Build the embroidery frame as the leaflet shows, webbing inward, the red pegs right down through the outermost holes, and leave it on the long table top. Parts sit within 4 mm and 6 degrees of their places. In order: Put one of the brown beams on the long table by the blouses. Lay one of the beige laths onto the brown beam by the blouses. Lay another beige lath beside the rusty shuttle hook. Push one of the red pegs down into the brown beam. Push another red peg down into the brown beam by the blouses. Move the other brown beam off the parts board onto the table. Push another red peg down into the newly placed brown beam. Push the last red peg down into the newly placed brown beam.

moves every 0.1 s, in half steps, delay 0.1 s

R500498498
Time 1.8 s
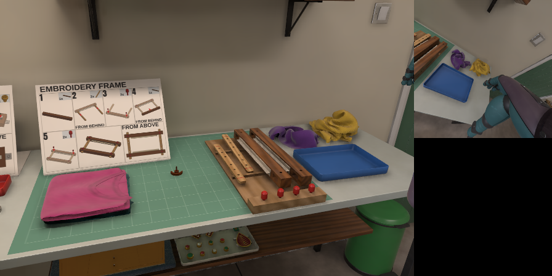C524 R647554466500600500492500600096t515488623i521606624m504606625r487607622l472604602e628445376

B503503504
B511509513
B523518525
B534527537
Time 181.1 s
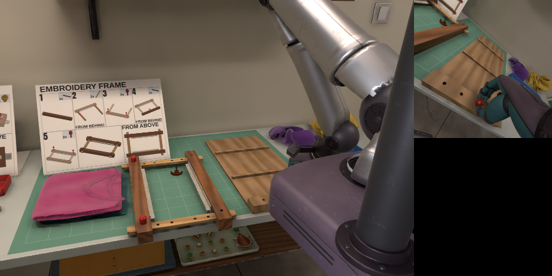C524 R566623445499600500473499596013t515530624i524560625m507557626r490540566l479539560e538494431

R500500498t501507498i499498499m499497498r500500499l500500499
Rt501513496i499495498m499495497r500500497l500500497
Rt501517494i498493497m499493496l501500497
Rt501515495i499492497r500500497
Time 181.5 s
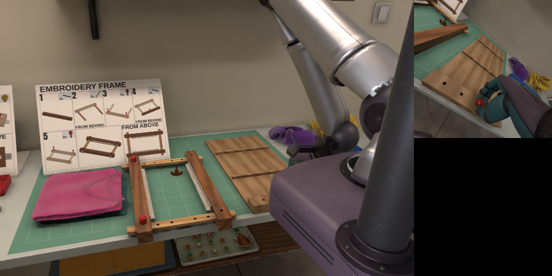C524 R566623445499600500473500596011t515532624i524559625m506555625r490540565l478539559e538495431

Rt501515496i498491497m500493497r500500497l501501497
Ri498490497
Rr500500497
Rr500500497l500500498
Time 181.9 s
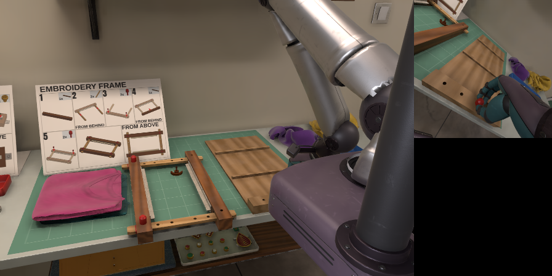C524 R566623445499600500473499596009t515533624i524559625m506555625r490540561l479540555e538495431

hold
Rr500501497l500500498
hold
hold
Rm500494497r499501499l500501499
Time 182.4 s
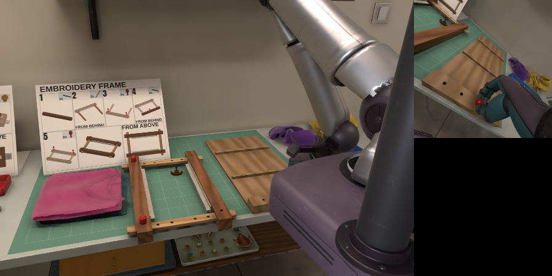C524 R566623445499600500473499596009t515533624i524559626m506555625r490541557l479540552e538495431

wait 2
R500496498t500514495r500501499l500501499
R500492498
R500486498
R502482498
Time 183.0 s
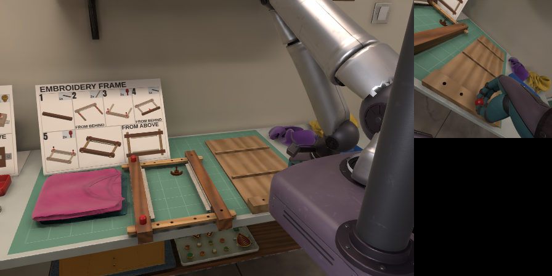C524 R566623445499600500473499596009t515533624i524559626m506555625r490542556l478542551e538494431

R500480498
R500478498
R503476496
R503476496
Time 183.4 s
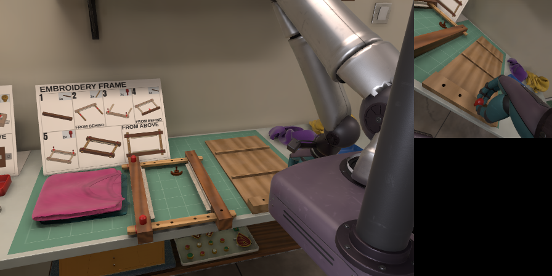C524 R566620445499600500473499596009t515533624i524559626m506555625r490542556l478542551e539491429

R503476496
R502476498
R502478498
R502478498
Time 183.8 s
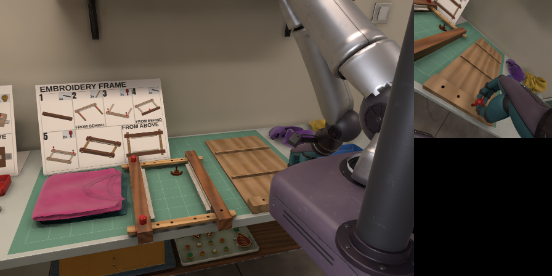C524 R566616445499600500473499596009t515533624i524559626m506555625r490542556l478542551e540486426

R500482498
R500484500e497484483
Re496492489
hold
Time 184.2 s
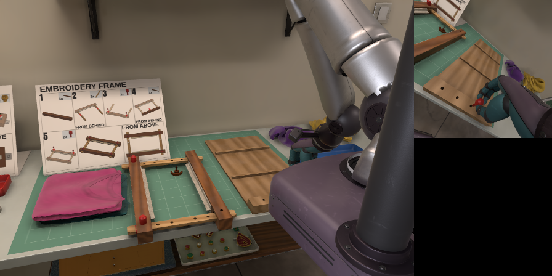C524 R566613445499600500473499596009t515533624i524559626m506555625r490542556l478542551e541482423

Rt499514496i498489496m500495498r500501500
hold
hold
R491496506
